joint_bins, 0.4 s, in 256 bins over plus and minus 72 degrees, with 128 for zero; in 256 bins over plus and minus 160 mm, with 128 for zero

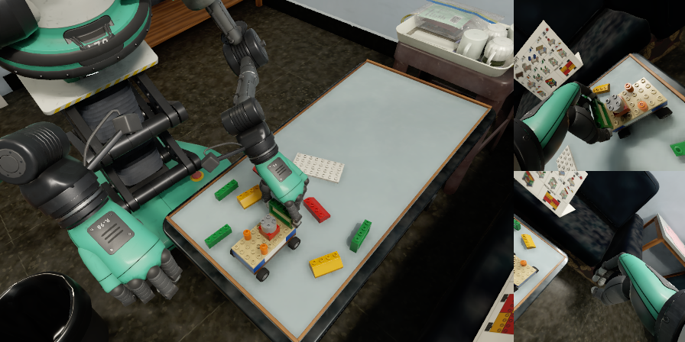R joints 74 52 -52 122 44 -81 48, 575 -143 261, 0 0 -100, 99 17 0, 9, tips 15 35 124, 23 59 126, 6 59 125, -10 40 66, -21 39 60. L joints 30 25 -33 117 0 -79 44, 531 120 91, -1 0 -100, -100 -7 1, 39, tips 15 -10 124, 15 -82 125, 6 -45 63, -10 -42 56, -22 -42 51. Torso joints 58. Camera 837 -145 699, -54 38 -76, 65 76 -8

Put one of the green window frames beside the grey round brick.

128 128 128 128 128 128 128 24 128 128 128 128 128 128 128 128 128 128 128 128 128 128 128 129 128 128 127 128 128 128 64 128 128 128 128 128 128 128 128 128 128 128 128 128 128 128 128
